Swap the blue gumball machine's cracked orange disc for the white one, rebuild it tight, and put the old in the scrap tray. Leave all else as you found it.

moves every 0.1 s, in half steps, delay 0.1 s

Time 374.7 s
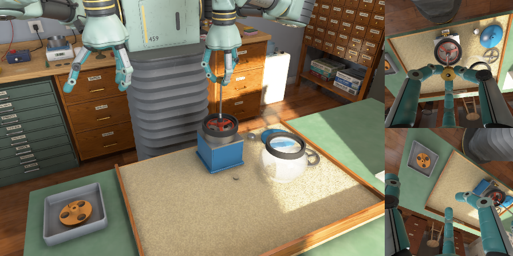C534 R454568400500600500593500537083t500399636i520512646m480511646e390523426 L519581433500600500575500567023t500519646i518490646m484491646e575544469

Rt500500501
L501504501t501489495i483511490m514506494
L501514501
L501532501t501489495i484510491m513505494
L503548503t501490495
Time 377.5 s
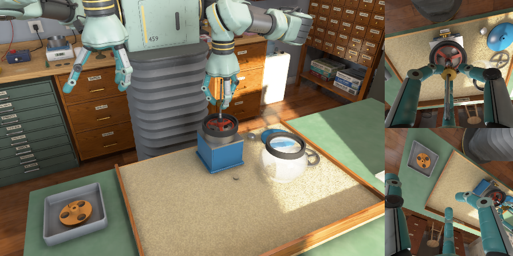C534 R454568400501600500593499537083t500399637i520512646m480511646e390523426 L519600432499600499575501566030t500530645i518491646m483490646e576557470

L508502509484500518500
L510504510481500521500
L510504510478500524500
L507506510480500522500
L506508509481500521500
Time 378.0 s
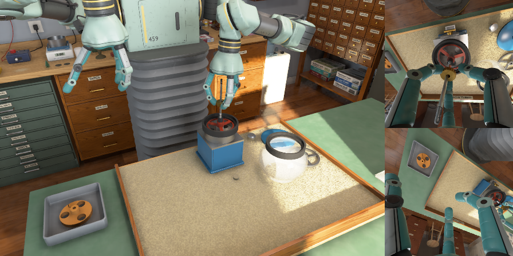C534 R454568400501600500593499537083t500399637i520512646m480511646e390523426 L520600433487599489574517566031t500530645i518490646m483490646e582564476

L507510507481500521500
L508512509478500524500
L508512509477498525500
L508514509477498525500
L507514507481500521500
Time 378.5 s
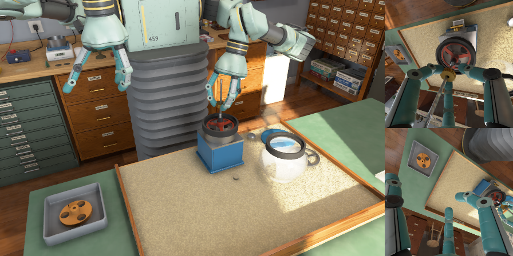C534 R453568400501600500593499537083t500399637i520512646m480511646e390523426 L520602433473593475569537562031t500530645i518491646m483489646e587575484

L507516507487500515500
L506518506493500510500
L504522504
L504524504
L504522504
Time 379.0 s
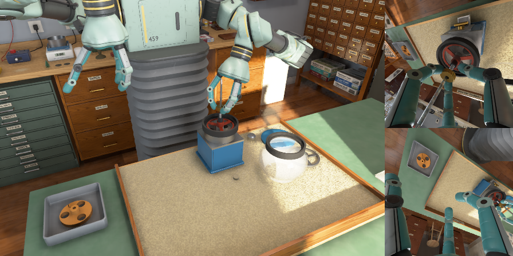C534 R454568400501600500593499537083t500399637i520512646m480511646e390523426 L520606433465588469566547559031t500530645i518491646m483489646e589583491

hold
hold
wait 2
L504498504
L504496504
L504494501
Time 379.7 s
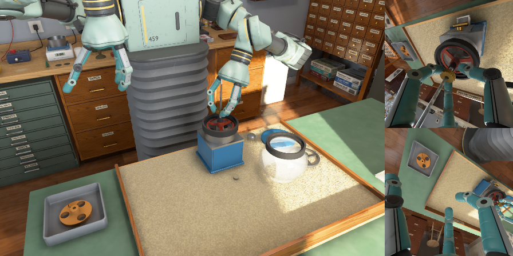C534 R454568400501600500593499537083t500399637i520512646m480511646e390523426 L520608433465588468566547559031t500530645i518490645m483489646e589585493

hold
L503496500
L506498500
hold
L508500503
L507500504
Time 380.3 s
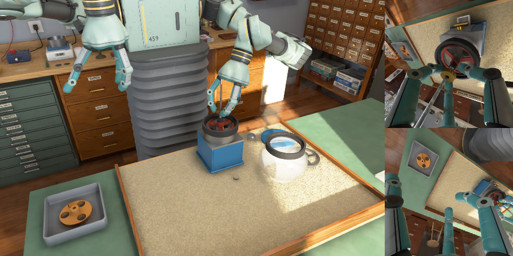C534 R454568400501600500593500537083t500399637i520512646m480511646e390523426 L520607433465588469566547559030t500530645i519491645m484490646e589585492

L506500506
hold
L503500506
hold
L503502503
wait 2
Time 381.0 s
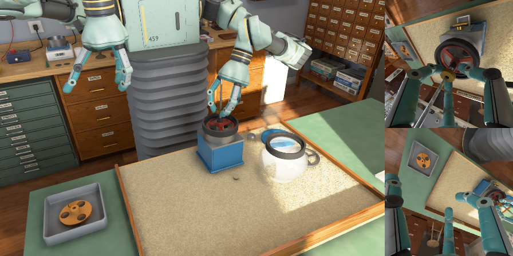C534 R454568400501600500593499537083t500399637i520512646m480511646e390523426 L520608433465588468566547559031t500530645i519491646m484489646e589585492

L504502501
hold
L504504501
L504506504
hold
hold
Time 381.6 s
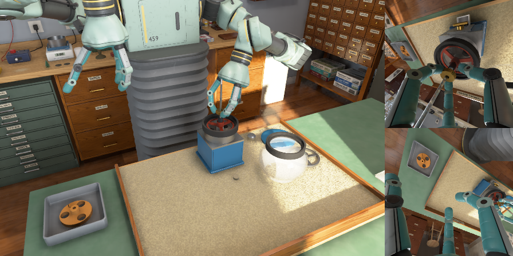C534 R454568400501600500593499537083t500399637i520512646m480511646e390523426 L520608433465588469566547559031t500530645i519491645m484490646e589586492

hold
L504504504
L504506504
L504510504
L504508504
L504506504
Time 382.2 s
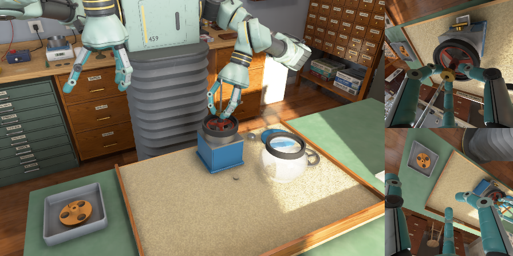C534 R454568400501600500593499537083t500399637i520512646m480511646e390523426 L519610433465588469566547559031t500530645i519490646m483490646e589586493

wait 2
Li495503498m504502498
L506502506500498500500i500501500m500501500
Lt500498500m501501500
L504502504500500500500t500496500i499501500m501501500
L501496504t500495500
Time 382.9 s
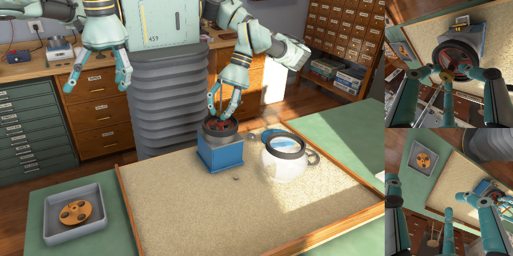C534 R454568400500600500593500537083t500399637i520512646m480511646e390523426 L520610433465588468565547559033t500529645i520489646m482489646e589587493

L501492504t500496500
L501488504i497502499
L501486504i496503498
Lm503502499
Li495503498
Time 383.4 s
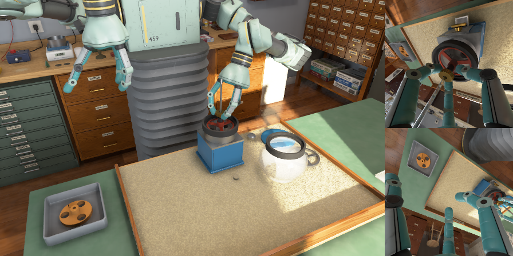C534 R454568400500600500593500537083t500399637i520512646m480511646e390523426 L520610433465588469566547559030t500524645i521489647m482489647e589586493

Lm504502498
Li494503498
Li494503497m505501498
Li493503497m505501498
Lt500502500i494502497m504500498
Lt500504500i496501497m501499498
Li497501497
Li497501497m501498498
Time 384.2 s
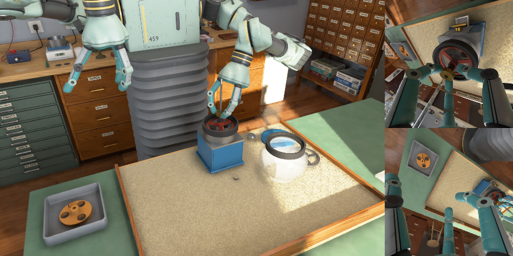C534 R454568400500600500593500537083t500399637i520512646m480511646e390523426 L520609433465588469566547559032t500527645i521489646m482489646e589586493

L501496504500498500500i497501498
Lm501499499
Li497501499
hold
Li497501499m501500500
Lt500499501i501498500m497499501
L499496501500502500500t500492501i502498501m496499501
L499496501500504500500t500491501m496500501
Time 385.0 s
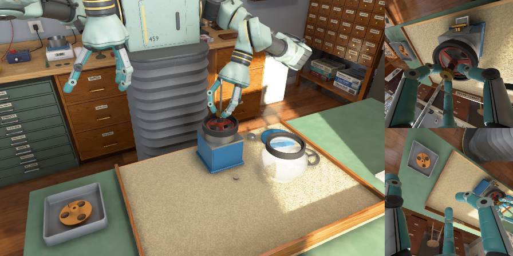C534 R454568400500600500593500537083t500399637i520512646m480511646e390523426 L520609434465588468565547560034t500528645i521488645m481487645e589586493

Lt500490501i502499501
L499498501500504500500t500499500i499500500m501501500
L499498501500504500500t500497498i492505498m508505498
L499498501499510501500t500493495i485508494m515508494
L500498500500538500500t500488494i482511492m518510492
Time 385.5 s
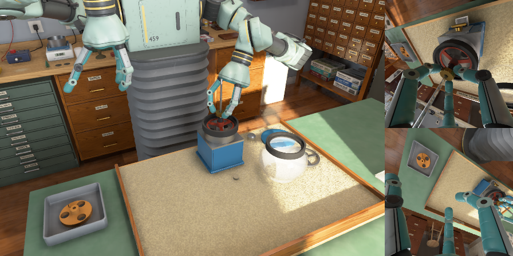C534 R454568400500600500593500537083t500399637i520512646m480511646e390523426 L520609433465588469566547558029t500519646i521488646m479488646e589586493

L503500497500570500500t500493497i489506496m510505496
L506500494500596500500i490506496
L506500494499608501500
L504500493499614501500t500493497i489508495m511504496
L502500493499616501500t500492497i488509494m513505495
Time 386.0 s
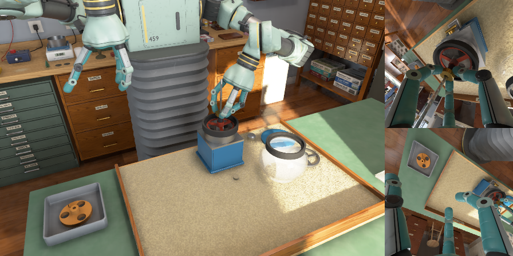C534 R454568400500600500593500537083t500399637i520512646m480511646e390523426 L520609433455588487585547525024t500517645i519488646m482491645e590581490

L499500493500616500500t500491496i486510492m515506493
L497500491500616500500t500491496i485511492m516507493
L496498493500616500500
L496498493499616499500
L494498494497616500500
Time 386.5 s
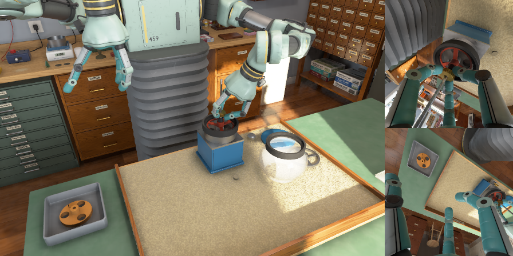C534 R454568400500600500593500537083t500399637i520512646m480511646e390523426 L520609432458588522578548459023t500516645i519489645m482491645e583568477

L493498496497616500500
L492498497497616500500
L490498498499616499500e405434439
L492498500500616500500
L490498501500616500500
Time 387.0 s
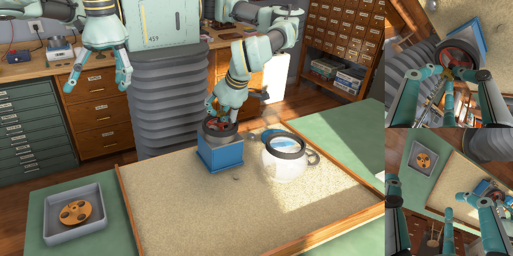C534 R454568400500600500593500537083t500399637i520512646m480511646e390523426 L519609431485588545528547416023t500516645i519489645m482491645e567552464

L491498503500618500500
L491498506500618500500
L491498506500618500500
L493498507500616500500
L494498508499616501500
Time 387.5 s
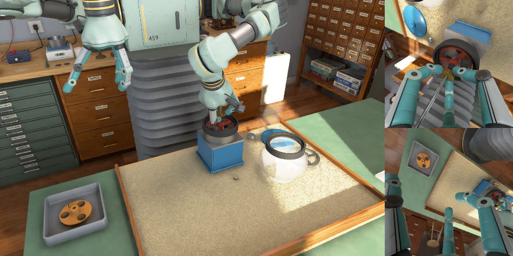C534 R454568400500600500593500537083t500399637i520512646m480511646e390523426 L518609432521588542461547421023t500516645i519489645m482491645e553541457

L494498511499616501500
L494500511499616501500e489466503
L497498511500616500500m516506492e498466507
L498498513500616500500e510470510
L500498514500616500500
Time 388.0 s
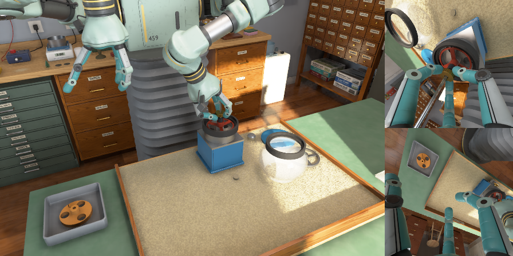C534 R454568400501600500593500537083t500399637i520512646m480511646e390523426 L517609433544588515417547471023t500516645i519489645m482491645e548533457

L501498513499616501500
L504498513499616501500
L504498513501616501500
L505498511501616501500
L505498511501614501500m516504493
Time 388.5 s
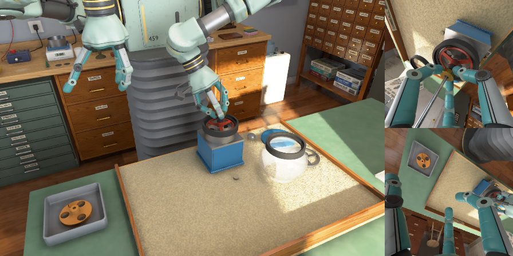C534 R454568400501600500593499537083t500399637i520512646m480511646e390523426 L518609433543588480420548538023t500517645i519490645m482491645e553526461

L507500510500614500500
L507500510500614500500
L508500509500616500500e599502562
L510498507501616501500
L508498506501610501500
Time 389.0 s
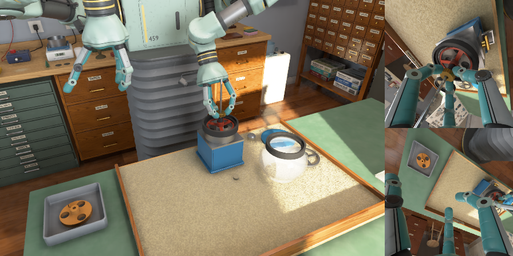C534 R454568400501600500593500537083t500399637i520512646m480511646e390523426 L519610434517588456469547582022t500516645i519490645m482491645e568521470

L507498504500582500500
hold
hold
L499498504500506500500
hold
